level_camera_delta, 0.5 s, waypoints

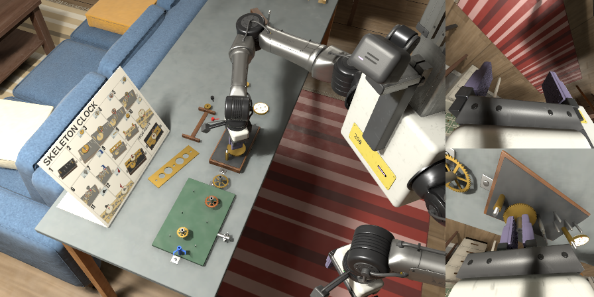R 48 1075 839, 0 100 0, -31 0 95, 12. L 269 860 289, 0 100 0, -36 0 93, 94. Base. Camera 1946, 0 80 60, 100 0 0

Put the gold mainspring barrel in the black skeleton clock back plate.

R500508500500500501514 L500500500 B500500500
